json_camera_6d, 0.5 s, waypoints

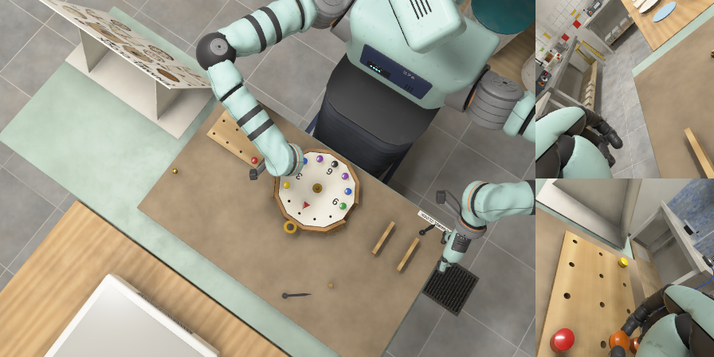R -5 -86 1304, -1 24 97, -31 -92 23, 6, tips 15 25 90, 15 51 92, 6 37 55. L 412 177 1144, -1 25 97, 27 -93 24, 24, tips 14 -14 90, 13 -65 92, 5 -36 62. Base. Camera 1289, 1 -24 -97
{"right": {"position": [-0.005, -0.086, 1.304], "rotation": [-0.952, 0.294, -0.086, -0.306, -0.924, 0.229], "gripper": 0.006, "thumb": [0.015, 0.025, 0.090], "index": [0.015, 0.051, 0.092], "middle": [0.006, 0.037, 0.055]}, "left": {"position": [0.412, 0.177, 1.144], "rotation": [-0.964, -0.261, 0.056, 0.267, -0.933, 0.241], "gripper": 0.024, "thumb": [0.014, -0.014, 0.090], "index": [0.013, -0.065, 0.092], "middle": [0.005, -0.036, 0.062]}, "base": [0.000, 0.000, 0.000]}

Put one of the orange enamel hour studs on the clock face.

{"right": {"position": [0.038, 0.005, 1.257], "rotation": [-0.778, 0.607, -0.161, -0.628, -0.757, 0.182], "gripper": 0.000, "thumb": [0.016, 0.036, 0.085], "index": [0.016, 0.041, 0.087], "middle": [0.006, 0.038, 0.052]}, "left": {"position": [0.412, 0.178, 1.144], "rotation": [-0.964, -0.262, 0.055, 0.267, -0.933, 0.241], "gripper": 0.025, "thumb": [0.014, -0.013, 0.090], "index": [0.013, -0.065, 0.092], "middle": [0.005, -0.036, 0.062]}, "base": [0.000, 0.000, 0.000]}
